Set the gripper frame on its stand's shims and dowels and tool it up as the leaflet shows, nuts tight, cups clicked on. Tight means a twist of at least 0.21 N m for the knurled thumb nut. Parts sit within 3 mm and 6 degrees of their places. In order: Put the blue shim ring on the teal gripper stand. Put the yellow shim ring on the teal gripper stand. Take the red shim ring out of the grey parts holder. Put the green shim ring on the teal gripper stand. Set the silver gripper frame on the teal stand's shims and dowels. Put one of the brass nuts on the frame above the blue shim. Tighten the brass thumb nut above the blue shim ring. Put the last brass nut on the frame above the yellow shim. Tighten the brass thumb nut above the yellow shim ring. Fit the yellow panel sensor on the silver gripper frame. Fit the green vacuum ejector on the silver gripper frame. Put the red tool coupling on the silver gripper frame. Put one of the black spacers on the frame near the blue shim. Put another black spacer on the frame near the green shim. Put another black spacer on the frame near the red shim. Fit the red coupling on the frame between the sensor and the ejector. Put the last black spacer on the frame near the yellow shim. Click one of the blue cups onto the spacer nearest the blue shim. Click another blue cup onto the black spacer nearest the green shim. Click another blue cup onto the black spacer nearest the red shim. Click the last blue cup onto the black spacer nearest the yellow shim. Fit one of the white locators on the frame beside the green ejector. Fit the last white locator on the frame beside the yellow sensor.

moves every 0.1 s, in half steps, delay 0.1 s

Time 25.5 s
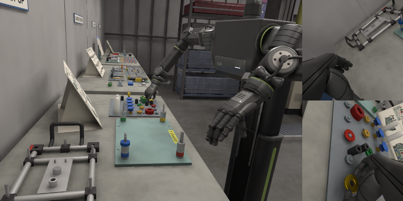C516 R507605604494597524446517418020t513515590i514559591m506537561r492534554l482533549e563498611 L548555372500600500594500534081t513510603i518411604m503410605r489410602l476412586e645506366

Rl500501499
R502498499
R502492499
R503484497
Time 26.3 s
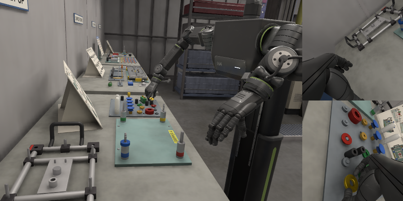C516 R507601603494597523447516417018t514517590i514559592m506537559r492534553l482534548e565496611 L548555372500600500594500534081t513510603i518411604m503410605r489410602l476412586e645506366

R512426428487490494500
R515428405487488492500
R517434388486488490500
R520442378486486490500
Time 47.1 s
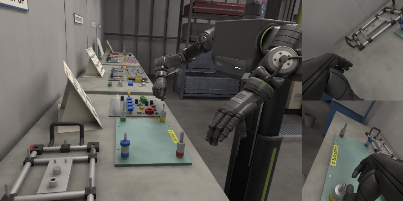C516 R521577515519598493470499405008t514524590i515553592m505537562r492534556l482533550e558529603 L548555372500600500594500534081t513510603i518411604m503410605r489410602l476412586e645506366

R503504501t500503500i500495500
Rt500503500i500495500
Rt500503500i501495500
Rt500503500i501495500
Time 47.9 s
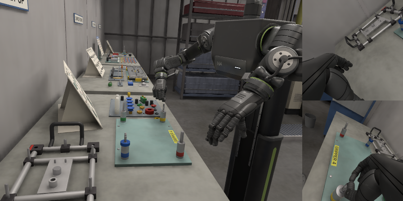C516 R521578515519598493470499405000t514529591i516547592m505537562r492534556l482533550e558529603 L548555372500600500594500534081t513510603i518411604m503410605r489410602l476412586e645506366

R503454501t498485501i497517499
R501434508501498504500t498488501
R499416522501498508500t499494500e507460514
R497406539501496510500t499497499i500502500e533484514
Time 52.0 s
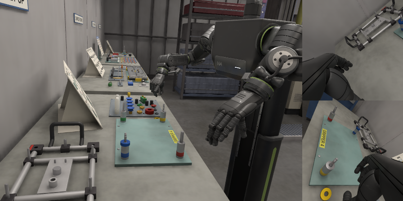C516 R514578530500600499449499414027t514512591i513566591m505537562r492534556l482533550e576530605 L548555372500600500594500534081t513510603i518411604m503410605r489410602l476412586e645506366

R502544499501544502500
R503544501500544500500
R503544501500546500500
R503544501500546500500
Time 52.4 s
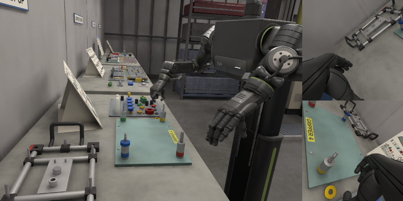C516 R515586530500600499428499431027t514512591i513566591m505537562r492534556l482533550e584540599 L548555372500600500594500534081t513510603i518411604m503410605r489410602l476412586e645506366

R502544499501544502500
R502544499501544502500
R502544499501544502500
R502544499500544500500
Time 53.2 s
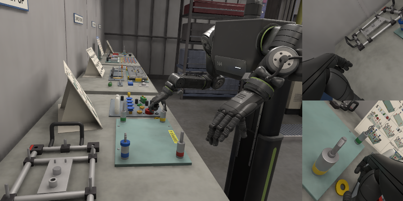C516 R515600530499600499404499473027t514512591i513566591m505537562r492534556l482533550e600558579 L549555372500600500594500534081t513510603i518411604m503410605r489410602l476412586e645506366

R501512502501508502500
hold
hold
hold
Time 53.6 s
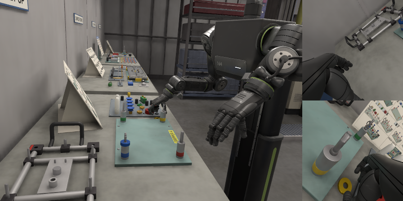C516 R515602530498600499402498479027t514512591i513566591m505537562r492534556l482533550e602560574 L549555372500600500594500534081t513510603i518411604m503410605r489410602l476412586e645506366

R501506502
R501514502
R501522502
R501526502
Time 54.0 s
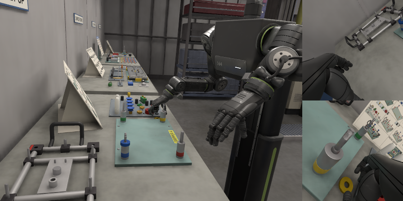C516 R515604530498600499402498479027t514512591i513566591m505537562r492534556l482533550e603560574 L549555372500600500594500534081t513510603i518411604m503410605r489410602l476412586e645506366

R499526503
R499524503t500503500i500497500
R501516502t500505500i500495500
R501510502
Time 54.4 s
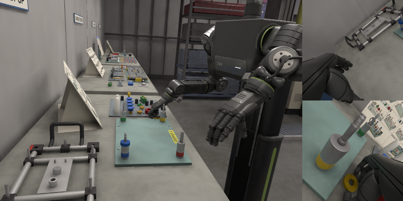C516 R515608530498600500402498479025t514513591i513565591m505537562r492534556l482533550e603560573 L549555372500600500594500534081t513510603i518411604m503410605r489410602l476412586e645506366

Ri501495500
Ri500495500
Rt500502500
Rt500499500i500499500r500500499
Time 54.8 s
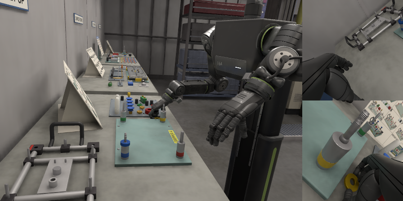C516 R515609530498600499402498479020t514516590i514560591m505537562r492534556l482533550e603560573 L549555372500600500594500534081t513510603i518411604m503410605r489410602l476412586e645506366

Rm500500499r500500498l500500499
Rt500501500i500498500m500500498l500500498
R501500502m500500497r500500498
Rl501501498
hold
R501500502
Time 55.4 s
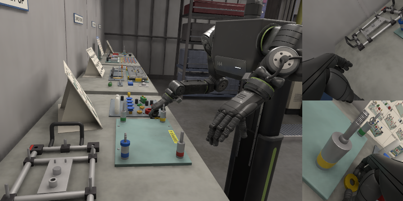C516 R515609530498600499402498479019t514516591i514559592m505537559r492534553l482534548e603560573 L549555372500600500594500534081t513510603i518411604m503410605r489410602l476412586e645506366

R501494502
R501486502500498500500
R500474500497488499500
R500464500496478499500
R502454499493468498500
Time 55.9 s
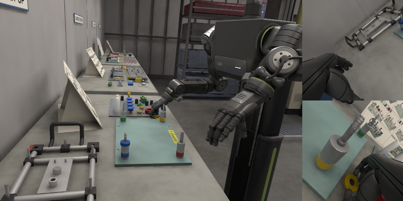C516 R515606530498600499403498475019t514516591i514559592m505537559r492534553l482534547e601559577 L549555372500600500594500534081t513510603i518411604m503410605r489410602l476412586e645506366

R501448497492460496500
R502444495492456496500
R504444492492454496500
R506444487492454494500
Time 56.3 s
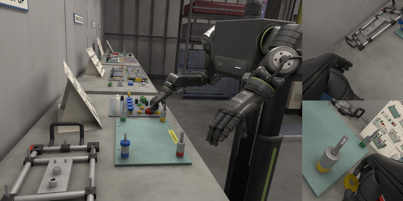C516 R515598529500600495410498456019t514516591i514559592m505537559r492534553l482534547e595552587 L549555372500600500594500534081t513510603i518411604m503410605r489410602l476412586e645506366

R507446485492454494500
R508446480491454493500
R509448478491454493500
R510450475491454493500
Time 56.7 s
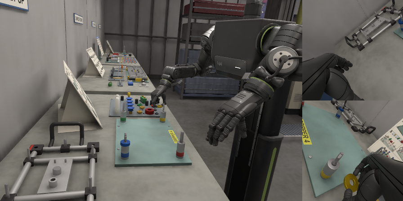C516 R516589527505600492425498434019t514516591i514559592m505537559r492534553l482534547e583541599 L548555372500600500594500534081t513510603i518411604m503410605r489410602l476412586e645506366

R511452471493454492500
R514456467495454491500
R514460463495454491500
R516474462495458491500
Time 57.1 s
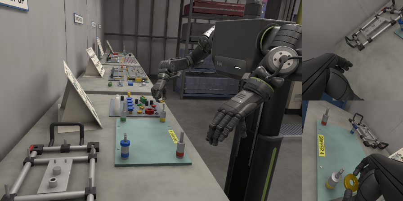C516 R519579521513599491449499414019t514516591i514559592m505537559r492534553l482534547e566530605 L548555372500600500594500534081t513510603i518411604m503410605r489410602l476412586e645506366

R513488466495462493500
R511502477496472495500
R506508487
R503508497499494498500
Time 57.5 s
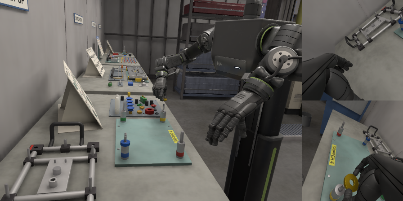C516 R521577515518598492467499406019t514516591i514559592m505537559r492534553l482534547e559528603 L548555372500600500594500534081t513510603i518411604m503410605r489410602l476412586e645506366

hold
hold
hold
R502506499
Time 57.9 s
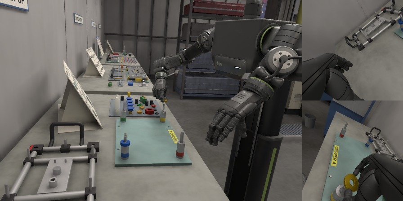C516 R521578515520598492470499405019t514516591i514559592m505537559r492534553l482534547e558529603 L548555372500600500594500534081t513510603i518411604m503410605r489410602l476412586e645506366

R503514497
R503518497
R504520499
R503524501
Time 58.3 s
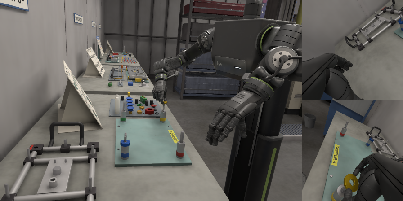C516 R521581514520598492470499405019t514516591i514559592m505537559r492534553l482534547e558531602 L548555372500600500594500534081t513510603i518411604m503410605r489410602l476412586e645506366

R503530501
R503536501
R502538499
R501536502
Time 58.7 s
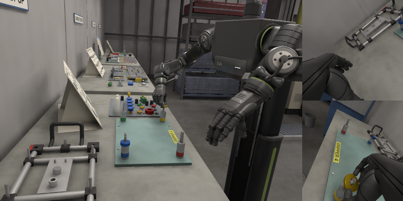C516 R521586514520598492470498405019t514516591i514559592m505537559r492534553l482534547e559534601 L548555372500600500594500534081t513510603i518411604m503410605r489410602l476412586e645506366

R503530501
hold
R503508501
hold
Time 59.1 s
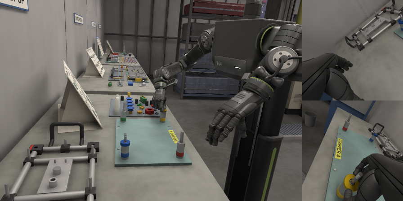C516 R521591514520598492470499405019t514516591i514559592m505537559r492534553l482534547e560537600 L548555372500600500594500534081t513510603i518411604m503410605r489410602l476412586e645506366

hold
hold
Rt500501501i500499501r500500499
Rt500497506i499505507m500500509
Rt499489512i500516513m499506528r500500501
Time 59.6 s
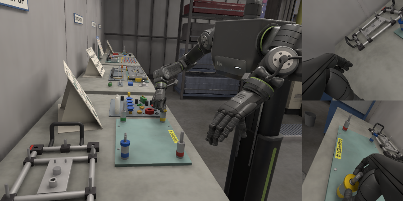C516 R521591514520598492470499405019t514516591i514559592m505537559r492534553l482534547e560537600 L548555372500600500594500534081t513510603i518411604m503410605r489410602l476412586e645506366

Rt500481512i503526511m499536543l500500501
Rt501478507i505521505m500549536r500500502
Rt501484502i505513500m500544523r500500502l500500501
Rt499492499i504504499m501539513l500500501
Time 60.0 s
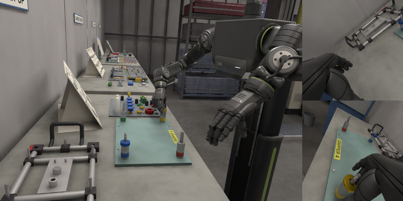C516 R521589514518598492469498405062t514495604i517586605m504553595r492534554l482534548e560536600 L549555372500600500594500534081t513510603i518411604m503410605r489410602l476412586e645506366

Rt499497499m501527504l500500501
Rm501512499
Rm501504500
Rl500499501
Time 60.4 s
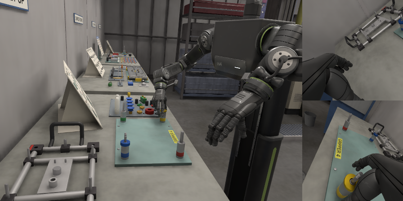C516 R521592514520598492470499405080t513490603i520589604m505589605r492534555l482534549e560537600 L548555372500600500594500534081t513510603i518411604m503410605r489410602l476412586e645506366

R503494501m500499500
R500486500
R501470502
R501454502
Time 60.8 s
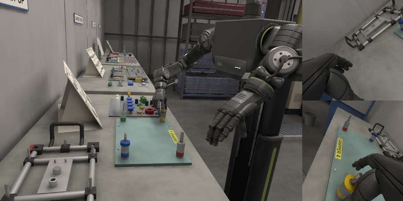C516 R521591514520598492470499405080t513490603i520589604m506589605r492534555l482533550e560536600 L548555372500600500594500534081t513510603i518411604m503410605r489410602l476412586e645506366

R501438510501500502500t499510501i500495501m500494500
R500428523499502504500t499516501i500489501m500489500e497438529
R495430544500502506500t500515501i500487500m500487500e518434534
R491440569501502508500t500512500i500489500m500488500e553456530
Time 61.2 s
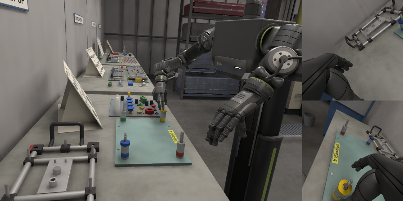C516 R521581516518598492469498405073t513498604i520583606m505584605r492534555l482533550e559529603 L548555372500600500594500534081t513510603i518411604m503410605r489410602l476412586e645506366

R487458594503502508500t500506500i500489500m500488500
R486478615503504509500t500505500i500495500m500495500
R484496627503504509500t500503500i500496500m500495500e608534493
R485512629505506509500t500505500i500499500m500499500e598542482
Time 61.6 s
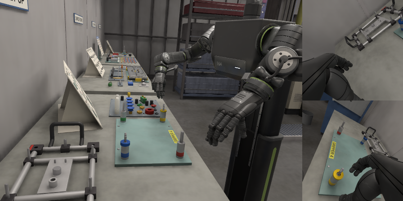C516 R518573530513599492468497405048t513509604i520569606m505570605r492534555l482533550e571525607 L548555372500600500594500534081t513510603i518411604m503410605r489410602l476412586e645507366

R484526627505504509500t501514498i500495499m500494499r500500498l501500499
R483536625505504509500t500502500i500498500m500499500r499500500l501500500
R482546623505504509500t500497500m500499500r500500501
R485554618505504509500r500500501
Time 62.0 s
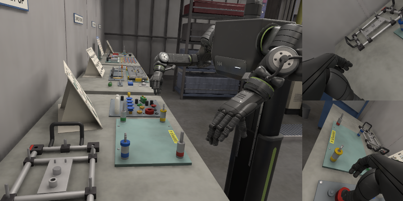C516 R515576552507600494465497406035t513519604i519566605m505566605r492534554l482533550e586531604 L549555372500600500594500534081t513510603i518411604m503410605r489410602l476412586e645506366

R487560607505504509500
R490562591505504509500
R493562568505504507500
R495558546504504505500
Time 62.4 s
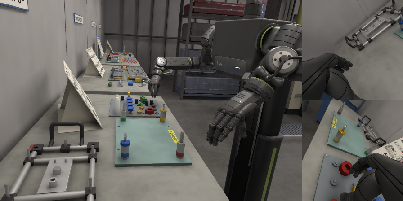C516 R512587572501600496463496407042t513512604i520567605m505567605r492534556l482533550e590535602 L548555372500600500594500534081t513510603i518411604m503410605r489410602l476412586e645506366

R497546527
R498532513503502503500
R500518506
hold
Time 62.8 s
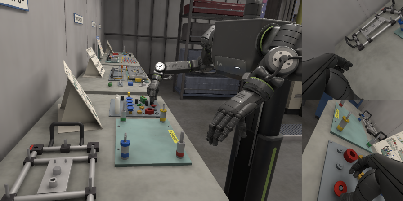C516 R511594577500600497462497408042t513512604i520567605m505567605r492534556l482533550e590537601 L548555372500600500594500534081t513510603i518411604m503410605r489410602l476412586e645506366

R502502499
R502500499
hold
hold
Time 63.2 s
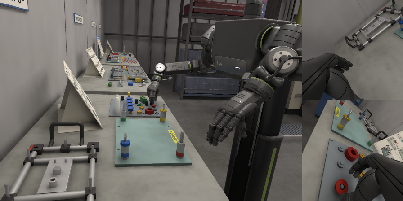C516 R511595577499600497461497408042t513512604i520567605m505567605r492534556l482533550e590537600 L548555372500600500594500534081t513510603i518411604m503410605r489410602l476412586e645506366

R500506500
R500514500
R500522500e494502500
R503526501
R503526501
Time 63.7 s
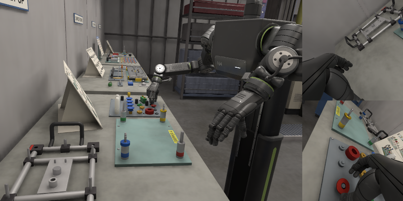C516 R511597577499600497461497408042t513512604i520567605m505567605r492534556l482533550e589538600 L548555372500600500594500534081t513510603i518411604m503410605r489410602l476412586e645506366

R501522502t500503500i500497500m500498500
R500516500t500506500i500495500m500495500
hold
Rt500505500i500495500m500496500
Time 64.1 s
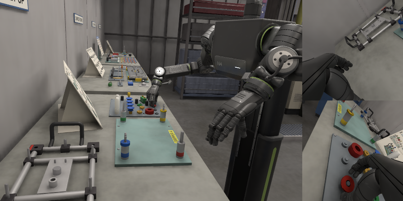C516 R511601577499600497461497408038t513514604i520565605m505565605r492534556l482533550e589539600 L548555372500600500594500534081t513510603i518411604m503410605r489410602l476412586e645506366

Rt500504500i500495500m500496500
R502500499t500504500i500495500m500496500
Rt500499500i501500500m500496500
Rt500502500i500498500m500499500
Rt501507499i500496499m500499499r500500499l500500499
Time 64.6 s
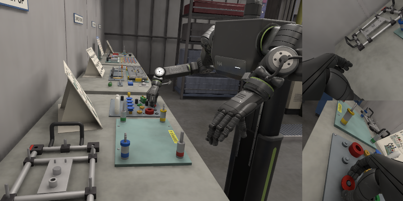C516 R511602577499600497461497408030t513517605i520560606m505559605r492534556l482533550e589539600 L548555372500600500594500534081t513510603i518411604m503410605r489410602l476412586e645506366

R501490502t501513498i499494499m500497499r500500497l500500498
R502476499500498500500t501514497i499494498m500496498
R503456490500496500500i499492498m500494499l501500498
R505440477500492500500r500500498l501500498
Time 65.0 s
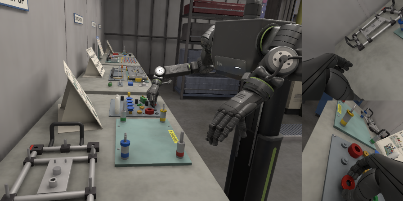C516 R511599577499600498462497408028t513519605i520560605m505559605r492534553l482533548e589538600 L548555372500600500594500534081t513510603i518411604m503410605r489410602l476412586e645506366

R508428450500490500500r500500498
R511424424500488500500r500500498l500500498
R515428399500486500500
R518436383497484499500t501509498i499494499m500496499r500500498l500500498e481484513
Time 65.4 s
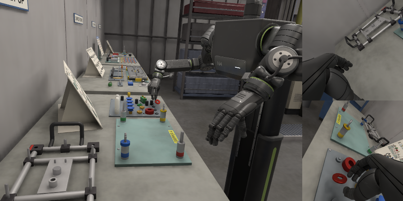C516 R512587567499600498468498405014t513527603i519553604m505555604r492533551l483533546e590535602 L548555372500600500594500534081t513510603i518411604m503410605r489410602l476412586e645506366

R521446374497484499500m500497499r500500498
R520454367497484499500t499493503i501503502m500500502r500500505l500500505
R521462369498484501500t499496503i501500502m500498502
R514476408t499498502i501499501m500498501
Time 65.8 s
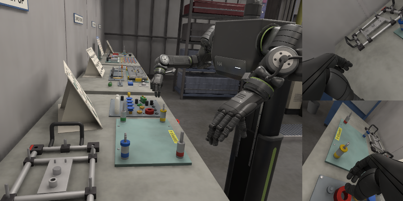C516 R516578545499600498477498403011t513529603i519552605m505553605r492533552l482532547e585532604 L548555372500600500594500534081t513510603i518411604m503410605r489410602l476412586e645507366

R508488452t500503500i500495500m500495500
Rt500505500i500494500m500494500
R502498499497500499500t500505500i500495500
Ri500494500m500495500
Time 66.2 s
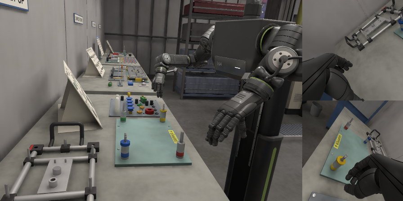C516 R517576536499600498480498402004t513531604i520547606m505547606r492533555l482533550e579532604 L548555372500600500594500534081t513510603i518411604m503410605r489410602l476412586e645507366

Rt500504500i500495500m500495500
Ri500498500m500499500
Rt500506498i499496498m500497498l500500499
Rt501511496i498494497m499494497r500500498l500500498
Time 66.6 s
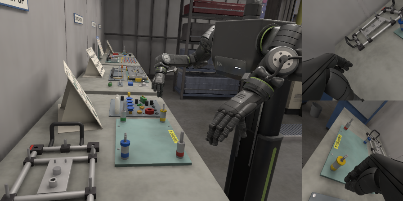C516 R517576537500600497480497402000t513534605i520543606m505544606r492533555l482533550e579532604 L548555372500600500594500534081t513510603i518411604m503410605r489410602l476412586e645507366

Rt501513495i498494498m499493497l501500498
Rt501505499i500499500m500497500r500500497l501500498
Rl501500498
Rr500500498l500500498
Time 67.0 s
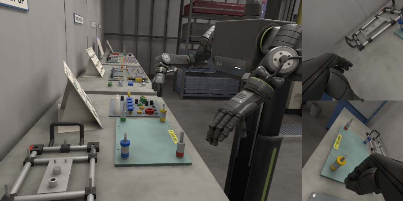C516 R517576537500600497480497402000t512535604i520541605m505542605r492533553l483533548e579532604 L548555372500600500594500534081t513510603i518411604m503410605r489410602l476412586e645507366

Rt501504499i500499500m500498499r500501499l500501499
Rm500499499r500501500l500501500
Rt500503499r500501501l500500501
Rr500500502l500500502
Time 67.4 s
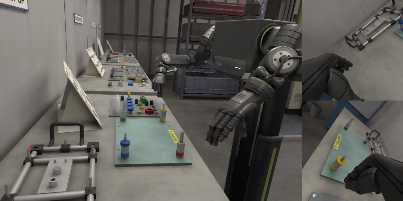C516 R517576537500600497480497402000t513535605i520541605m506542606r492534552l482534547e579532604 L548555372500600500594500534081t513510603i518411604m503410605r489410602l476412586e645507366

Rt500504499
Rl500500501
hold
hold
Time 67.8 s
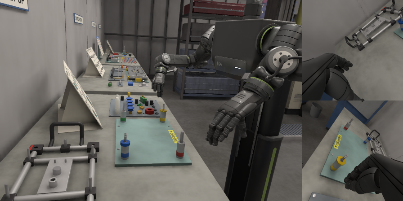C516 R517576537500600497480497402000t512535605i520541605m506542605r492534554l482533548e579532604 L548555372500600500594500534081t513510603i518411604m503410605r489410602l476412586e645507366

Rt500503499
hold
hold
hold
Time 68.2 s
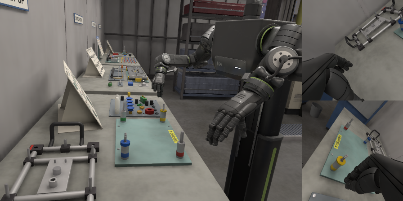C516 R517576537500600497480497402000t512535605i520541605m506542605r492534554l482533549e579532604 L548555372500600500594500534081t513510603i518411604m503410605r489410602l476412586e645507366

Rt500504499
hold
hold
Rt500503499
Rr500500501
hold
hold
hold
Rt500504499
hold
hold
Rt500503499
hold
Rl500500501
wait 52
R503490501
R503480501t500498500i501505501m500504500
R503462501500502500500t500486501i502515502m501515501
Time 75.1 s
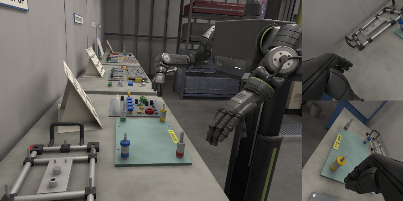C516 R517575537500600497480497402000t512535605i520541605m506542605r492534555l482533549e579532604 L548555372500600500594500534081t513510603i518411604m503410605r489410602l476412586e645507366

R499446503500508500500t500478500i501522501m501523500r500500501
R490430512500518500500t500479500i500523500m499521500
R483420523502528499500i499516498
R478418544502538499500t500494499
